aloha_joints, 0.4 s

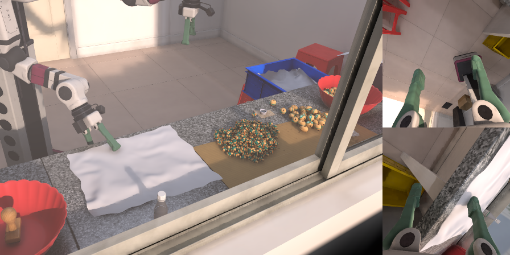R joints -4 -1 86 -15 -47 -67, 429 -306 728, 58 -19 -79, 75 -25 61, 100. L joints 53 7 64 12 -115 14, 562 212 945, 0 0 -100, 0 -100 0, 100. Torso joints 789. Camera 845 -1125 1433, -15 82 -56, 97 23 8
[0.932, 0.119, 1.121, 0.209, -2.009, 0.237, 1.00, -0.069, -0.020, 1.509, -0.264, -0.828, -1.162, 1.00, 0.789]

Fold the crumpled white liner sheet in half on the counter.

[0.931, 0.119, 1.125, 0.209, -2.011, 0.237, 1.00, -0.112, -0.044, 1.555, -0.265, -0.836, -1.196, 1.00, 0.789]
